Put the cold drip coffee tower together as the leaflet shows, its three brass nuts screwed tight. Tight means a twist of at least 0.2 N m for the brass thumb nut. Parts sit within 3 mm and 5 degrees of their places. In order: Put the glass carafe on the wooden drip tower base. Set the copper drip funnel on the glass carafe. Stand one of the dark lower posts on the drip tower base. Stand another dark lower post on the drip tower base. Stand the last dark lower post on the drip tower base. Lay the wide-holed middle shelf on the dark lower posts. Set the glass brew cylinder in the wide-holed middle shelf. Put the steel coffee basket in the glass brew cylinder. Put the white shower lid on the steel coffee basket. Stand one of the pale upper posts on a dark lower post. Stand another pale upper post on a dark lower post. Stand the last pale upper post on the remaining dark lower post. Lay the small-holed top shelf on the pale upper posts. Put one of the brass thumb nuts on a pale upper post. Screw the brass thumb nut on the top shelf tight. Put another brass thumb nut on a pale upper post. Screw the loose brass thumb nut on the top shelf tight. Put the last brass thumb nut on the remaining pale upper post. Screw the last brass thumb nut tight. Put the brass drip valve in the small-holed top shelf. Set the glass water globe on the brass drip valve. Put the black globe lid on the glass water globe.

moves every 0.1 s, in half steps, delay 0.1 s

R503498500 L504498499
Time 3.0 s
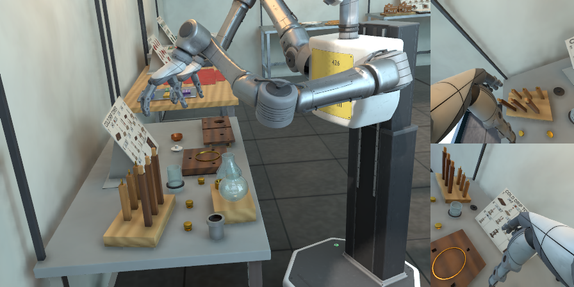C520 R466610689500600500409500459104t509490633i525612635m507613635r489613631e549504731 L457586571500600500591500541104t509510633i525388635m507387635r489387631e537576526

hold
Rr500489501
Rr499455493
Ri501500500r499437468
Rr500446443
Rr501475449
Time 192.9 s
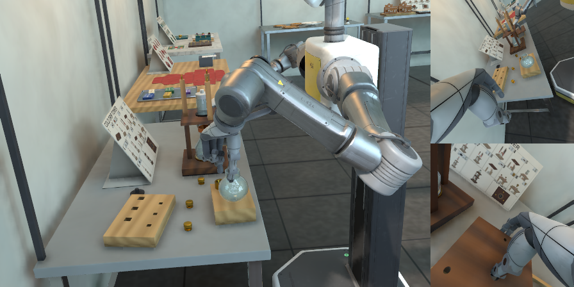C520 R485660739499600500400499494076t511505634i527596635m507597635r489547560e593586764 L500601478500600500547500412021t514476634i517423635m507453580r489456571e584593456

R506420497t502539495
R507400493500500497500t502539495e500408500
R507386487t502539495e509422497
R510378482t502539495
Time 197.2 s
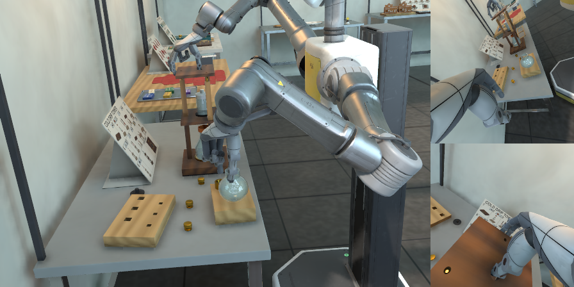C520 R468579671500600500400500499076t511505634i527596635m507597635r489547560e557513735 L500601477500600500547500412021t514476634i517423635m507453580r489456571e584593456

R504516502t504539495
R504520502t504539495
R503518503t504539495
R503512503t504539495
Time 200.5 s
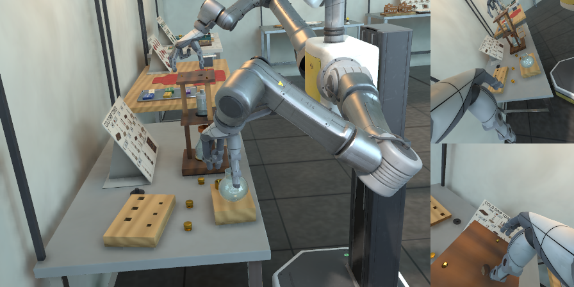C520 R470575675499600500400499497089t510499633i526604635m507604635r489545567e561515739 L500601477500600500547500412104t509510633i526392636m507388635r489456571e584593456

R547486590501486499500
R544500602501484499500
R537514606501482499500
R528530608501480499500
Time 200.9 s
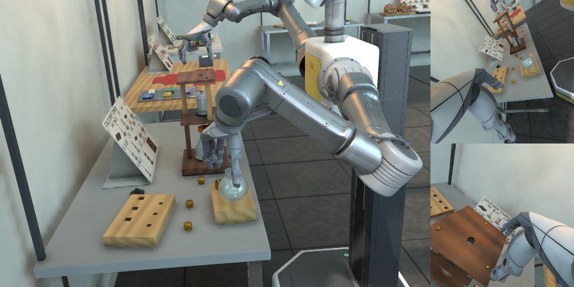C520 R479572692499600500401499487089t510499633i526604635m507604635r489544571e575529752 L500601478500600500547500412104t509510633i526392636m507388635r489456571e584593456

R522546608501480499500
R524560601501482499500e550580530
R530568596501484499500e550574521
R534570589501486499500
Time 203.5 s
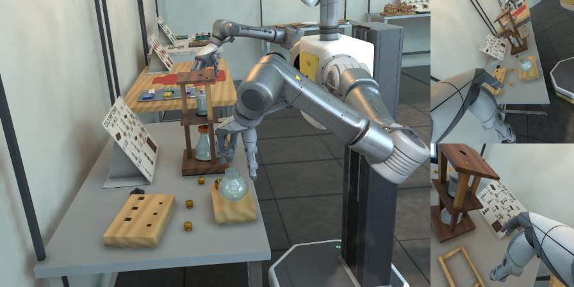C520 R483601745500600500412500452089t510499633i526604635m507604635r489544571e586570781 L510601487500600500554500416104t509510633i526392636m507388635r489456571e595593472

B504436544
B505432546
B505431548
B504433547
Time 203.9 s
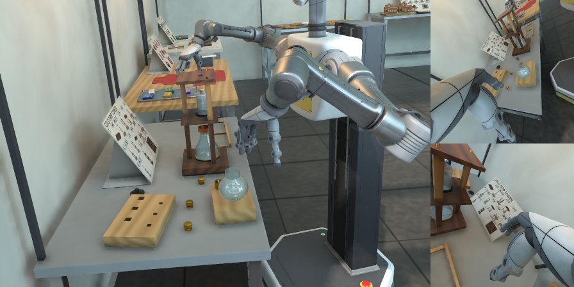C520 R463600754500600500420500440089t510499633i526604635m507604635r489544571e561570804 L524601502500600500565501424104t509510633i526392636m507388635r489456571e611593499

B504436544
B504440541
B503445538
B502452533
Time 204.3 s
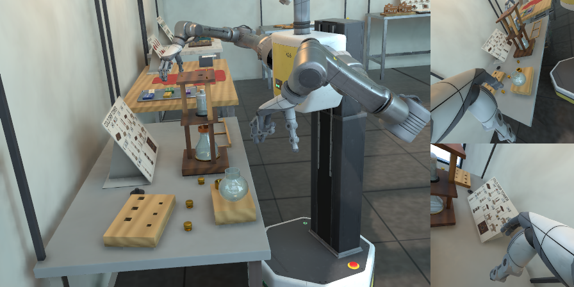C520 R442601762500600500428500430089t510499633i526604635m507604635r489544571e532570824 L536601520500600500575500433104t509510633i526392636m507388635r489456571e622593528

B502460527
B502471521
B501481514
B500491506
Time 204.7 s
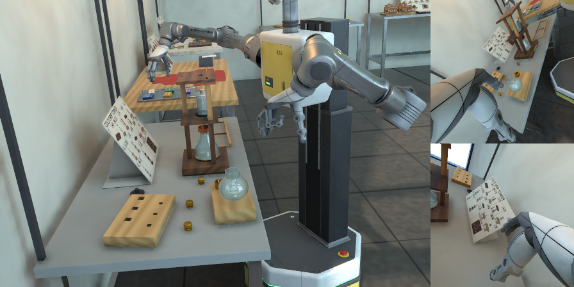C520 R428601765500600500435500424089t510499633i526604635m507604635r489544571e513570834 L542600532500600500580500440104t509510633i526392636m507388635r489456571e628593547

hold
hold
hold
hold
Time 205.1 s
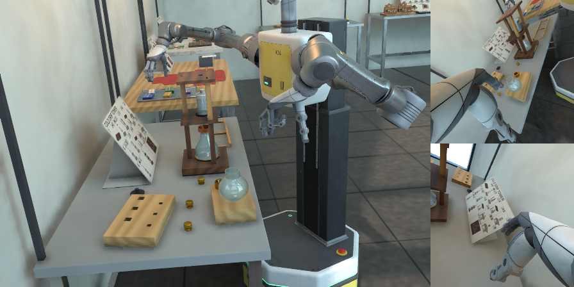C520 R426601765500600500435500424089t510499633i526604635m507604635r489544571e510570835 L543601533500600500581500441104t509510633i526392636m507388635r489456571e628593550

L485508522500506500500t501496501i500496499m500501500
L470520544500512500500t501493501i500499499m500504500
L456530564500514500500t502490501i500503499m500508500
L447534575500514500500t502489500i500508500m500510500
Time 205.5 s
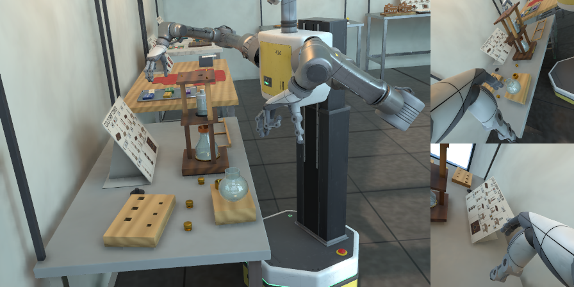C520 R426601765500600500435500424089t510499633i526604635m507604635r489544571e510570835 L540603538500600500578500437100t509506634i526391636m507389635r489456571e627594549

L440538585500516500500t502490500i500510500m500511500
L434542593500518503500t502490500i500510500m500511500
L431544596501518504500t502490500i500510500m500511500
L432544594501518501500t502489500i500510500m500511500
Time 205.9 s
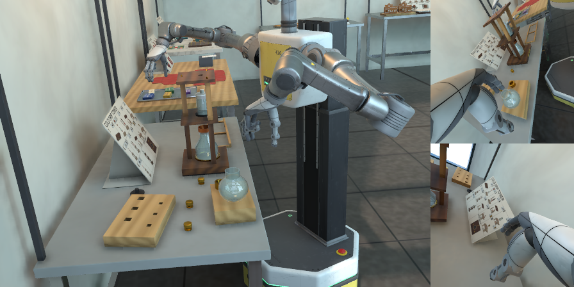C520 R426601765500600500435500424089t510499633i526604635m507604635r489544571e510570835 L527612555501600500570499428075t511493634i525402636m507402635r489456571e619598547

L432544594501520501500t502490500i500511500m500511500e421546498
L431544596501520504500t502491500i500511500m500511500
L431546596501522504500t500498500i500506500m500505500
L432548594501522501500t500498500i500505500m500505500
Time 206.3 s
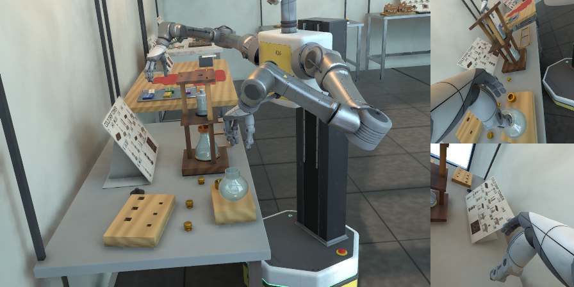C520 R426601765500600500435500424089t510499633i526604635m507604635r489544571e510570835 L512622576501600500559499419049t513481634i525416636m507416635r489456571e602607547

L432548592501522501500t500498500i500503500
L432550592500520503500t500493499i500505499m500504499
L435554592500518503500t500501500i500501500m500501500e408554540
L438556592500518503500t500499500i500501500m500501500
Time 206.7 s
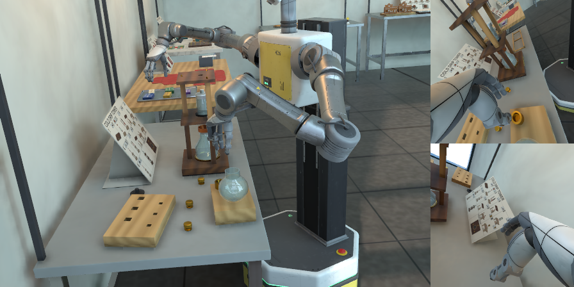C520 R426601765500600500435500424089t510499633i526604635m507604635r489544571e510570835 L497633596501600500545499411040t514477634i525421636m507421635r489456571e582616551

L439560590500518503500t500501500i500499500m500499500
L441562586500516503500
L447560578501512504500
L456558567501508504500
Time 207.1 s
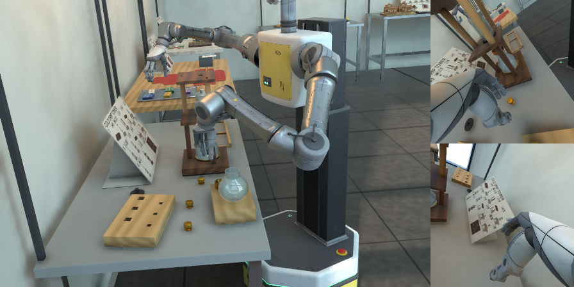C520 R426601765500600500435500424089t510499633i526604635m507604635r489544571e510570835 L483646615501600499533499405039t514477634i525422635m507421635r489456571e564625561

L467552553500506503500
L479546536
L490542518
L497538506
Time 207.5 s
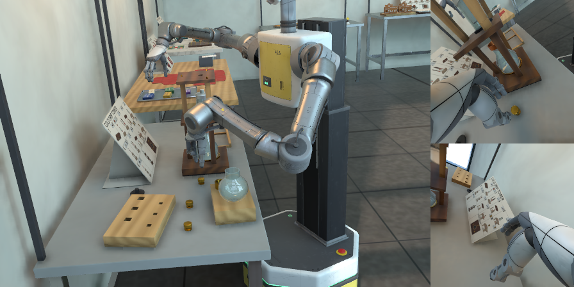C520 R426601765500600500435500424089t510499633i526604635m507604635r489544571e510570835 L475657627501600500528499404039t514477634i525421635m507421635r489456571e556631569

L503524500
hold
hold
hold
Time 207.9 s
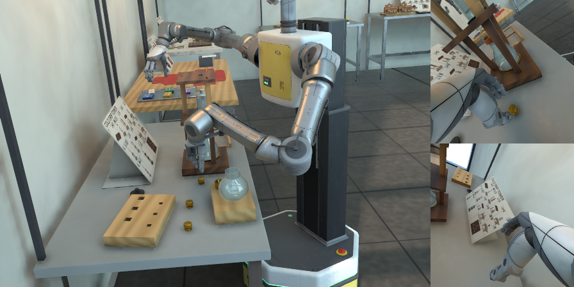C520 R426601765500600500435500424089t510499633i526604635m507604635r489544571e511570836 L475663628500600500528500404039t514477634i525421635m507421635r489456571e557634571

hold
L501498499
hold
L503498497
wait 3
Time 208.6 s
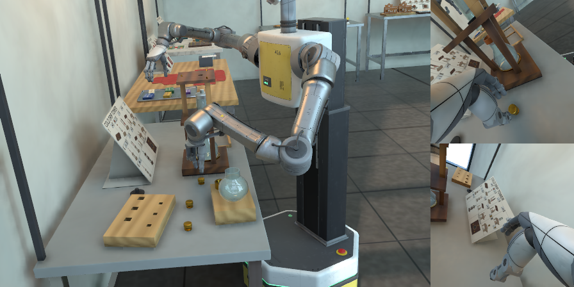C520 R426601765500600500435500424089t510499633i526604635m507604635r489544571e510570835 L475663627500600500528500404039t514477634i525421635m507421635r489456571e557634570

L501516499
L501534499501498499500
L504540499e511522514
L504536499
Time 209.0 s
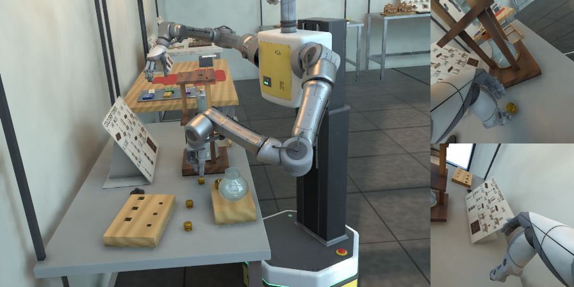C520 R426601765500600500435500424089t510499633i526604635m507604635r489544571e510570835 L475667627501600500529500404039t514477634i525421635m507421635r489456571e558635571

L501526499
L503518500
L503508500
hold
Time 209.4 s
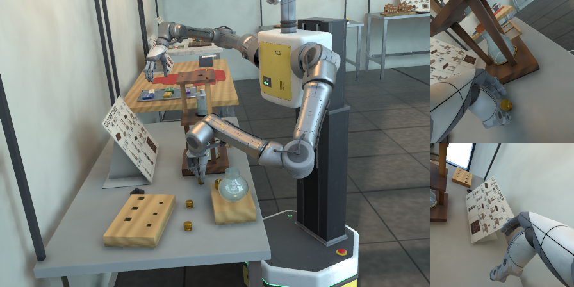C520 R426601765500600500435500424089t510499633i526604635m507604635r489544571e510570835 L475673627501600500529500404039t514477634i525421635m507421635r489456571e559638573

hold
L501502499i500501500m500501500
L500506500t501496500i500504500m500504500
hold
Li500504500m500504500
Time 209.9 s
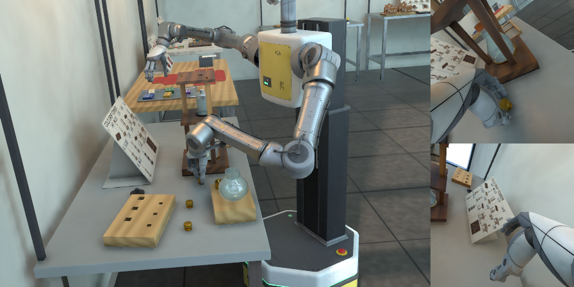C520 R426601765500600500435500424089t510499633i526604635m507604635r489544571e510570835 L475674627501600500529500404038t514476634i525423635m507422635r489456571e559638574

Lt500498500i500504500m500504500
Lt500498500i500504500m500504500
Lt500498500i500504500m500504500
Lt500497500i500504500m500504500
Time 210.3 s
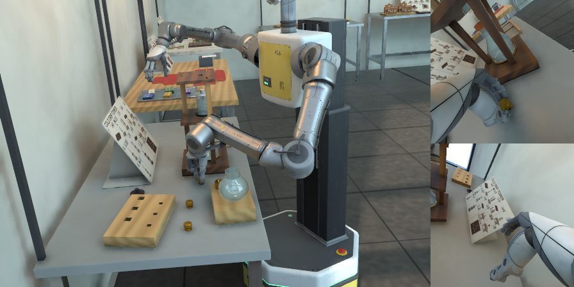C520 R426601765500600500435500424089t510499633i526604635m507604635r489544571e510570835 L475674627501600500529500404028t515473634i525428635m507428635r489456571e559638574

Li500504500m500504500
Lt500497500i500504500m500504500
Lt500497500i500505500m500504500
Li501500500m500504500
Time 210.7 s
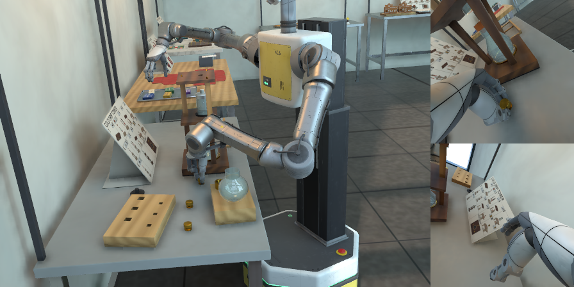C520 R426601765500600500435500424089t510499633i526604635m507604635r489544571e510570835 L475674627501600500529500404021t515470634i525432635m507432635r489456571e559638574

L503492500t500501500i500501500m500499500
L504484499t500494499i499504499m500502499
L501470499t501487497i498507498m499505498r500500497
L501458499t501488497i499506498
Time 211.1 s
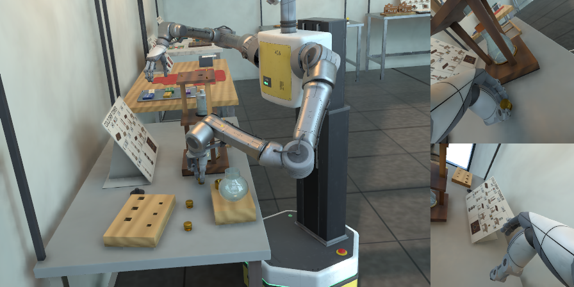C520 R426601765500600500435500424089t510499633i526604635m507604635r489544571e510570835 L475673627501600500529500404020t515470634i526434636m507434635r489456571e559638573

L503454500t501489497i499506498r500500497
L503458500t501488497i499507498m500505498r500500497
L501474499t501486496i499508497r500500497
L501490499t501486496i499509497m500506497r500500497
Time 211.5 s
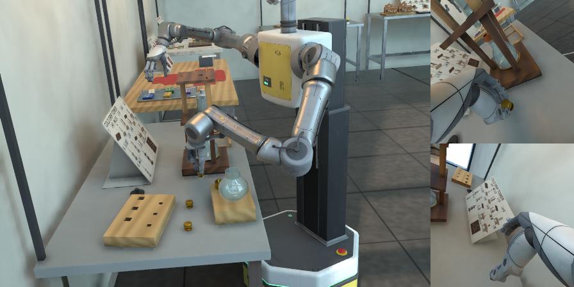C520 R426601765500600500435500424089t510499633i526604635m507604635r489544571e510570835 L475664627500600500529500404017t516467634i526434635m506435635r489456567e557635571

Lt501484495i498510497m500507497r500499497
Lt501484495i498510497r500499497
L503496500t500484495r500499497
L503480500t500485496
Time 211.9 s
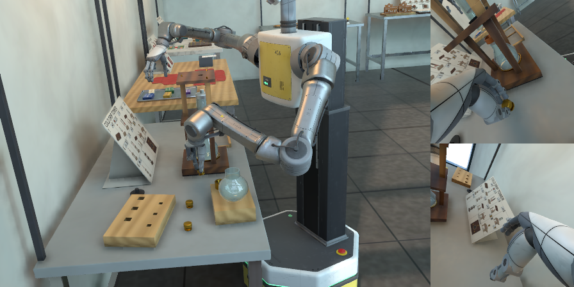C520 R426601765500600500435500424089t510499633i526604635m507604635r489544571e510570835 L475663627501600500529500404015t516467634i526434636m507436634r489455563e557634571

L503462500t500485496r500499498
L503454500t500485496
L503450500t500485495r499498499
L503438497t500485495
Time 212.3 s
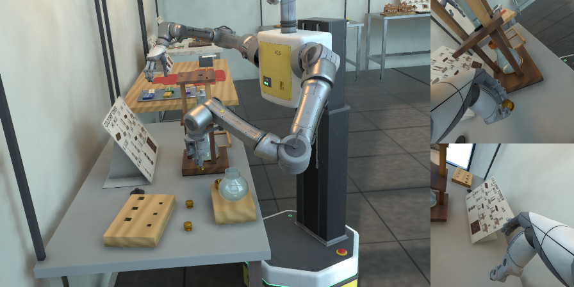C520 R426601765500600500435500424089t510499633i526604635m507604635r489544571e510570835 L475656627500600500529500404015t516467634i526434636m507436634r489454560e555632569

L504420499t500485495m500505498
L507402499t500485495e471460486
L508386500t500485496
L508378500500498500500t500485496
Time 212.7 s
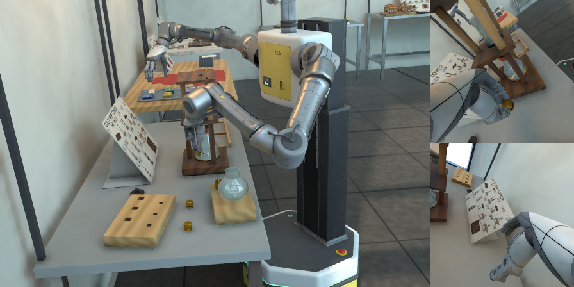C520 R426601765500600500435500424089t510499633i526604635m507604635r489544571e510570835 L475640627500600500529500404015t516467633i526434636m507436634r488453560e551624566

L511374500500494500500t499485496
L516372502501492499500t499485495
L517374503501492499500t499485495
L520374503500490500500t499485495e466426488
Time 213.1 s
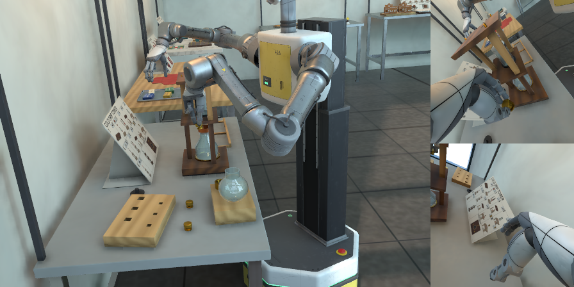C520 R426601765500600500435500424089t510499633i526604635m507604635r489544571e511570836 L478613627500600500533500405015t516467634i526434636m507436634r488453560e543610562

L525374504500486500500t499485495e471424489
L531376507501484499500t499485495
L534376509501482499500t499485495
L536378512501478499500t499485496
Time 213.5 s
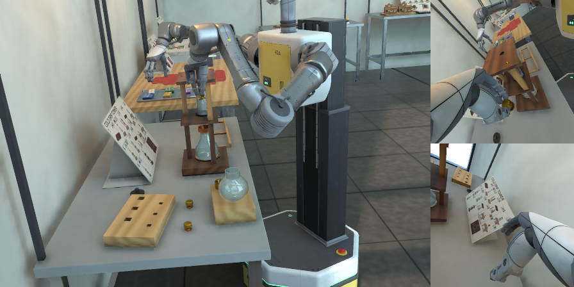C520 R426601765500600500435500424089t510499633i526604635m507604635r489544571e511570836 L482586629500600500542500409015t516466634i526434636m507436634r488453560e537593559

L541380517500472500500t499485496
L549384525500466500500t499485495i498511496
L554390534501462499500t499485495e494396503
L554400548501454499500t499485495
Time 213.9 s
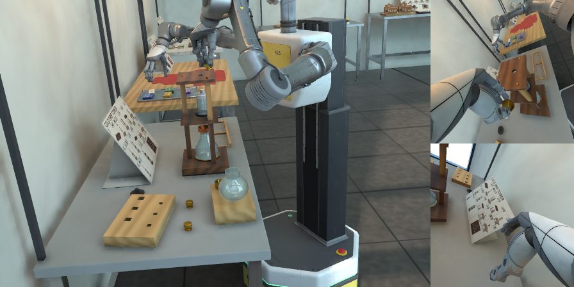C520 R426601765500600500435500424089t510499633i526604635m507604635r489544571e511570836 L491561633500600500559500420015t516467634i526434636m507436634r488453560e535571557

L548414562500446500500t499485495e508364517
L536432576500440500500t498485495e515352527
L525448584501438501500t498485496
L509466588501436501500t498485496
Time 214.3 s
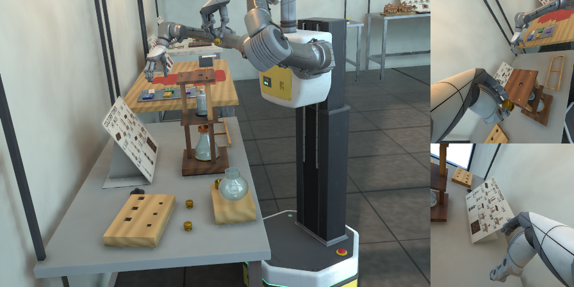C520 R426601765500600500435500424089t510499633i526604635m507604635r489544571e511570836 L500542646501600499586499448015t516467634i526434635m507436634r488453560e536542561

L493486586501436501500t498485496e492378579
L475502579501436501500t498485495i498510497e495390585
L464514567501438501500t498484495e495404588
L448528552501440501500t498484495e485430586
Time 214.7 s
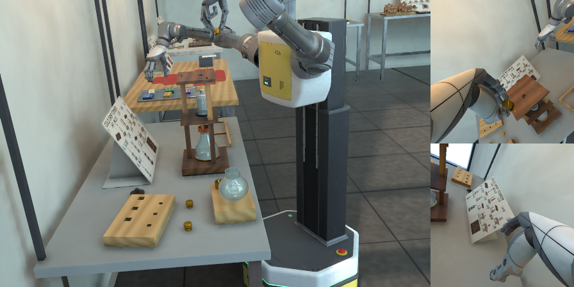C520 R426601765500600500435500424089t510499633i526604635m507604635r489544571e510570835 L499538664501600499600499494015t516467634i526434635m507436634r488453560e534515578

L431538538501442501500t498485495m500505498e484446584
L412550520501442501500t498485495e468472577
L404558509500444503500t498485495i498511496e463484574
L407562497500448503500t498485495e466492568
